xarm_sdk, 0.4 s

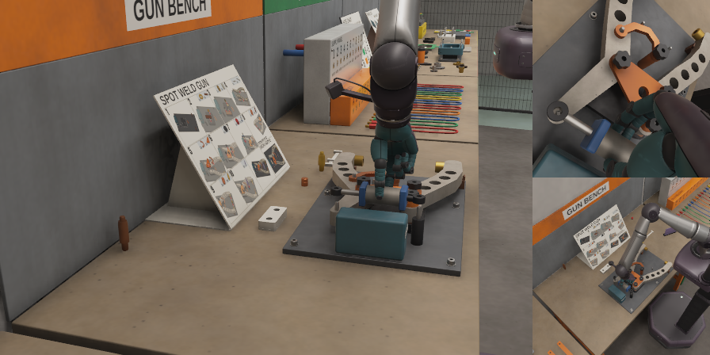R 334 376 105, -1 34 -94, 1 -94 -34, 27, tips 16 25 124, 24 67 126, 7 68 125, -10 42 56, -22 42 51. Base. Camera 191 1428 487, 31 -90 -32, -95 -32 -1
arm.set_servo_cartesian([333.8, 375.9, 104.5, -160.1, 0.2, 0.5])
arm.set_gripper_position(242)
arm.move_thumb(15.7, 25.2, 124.2)
arm.move_index(24.2, 67.4, 125.5)
arm.move_middle(6.5, 67.6, 125.3)
arm.move_ring(-10.1, 42.0, 56.3)
arm.move_little(-21.9, 41.9, 50.9)
base.move(0.0, 0.0, 0.0)

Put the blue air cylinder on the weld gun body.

arm.set_servo_cartesian([332.3, 375.0, 98.0, -159.8, 0.6, 0.5])
arm.set_gripper_position(109)
arm.move_thumb(18.2, 49.8, 116.3)
arm.move_index(22.5, 54.8, 122.2)
arm.move_middle(6.0, 54.9, 119.7)
arm.move_ring(-10.5, 41.5, 56.9)
arm.move_little(-21.4, 41.5, 51.2)
base.move(0.2, -0.1, 0.0)
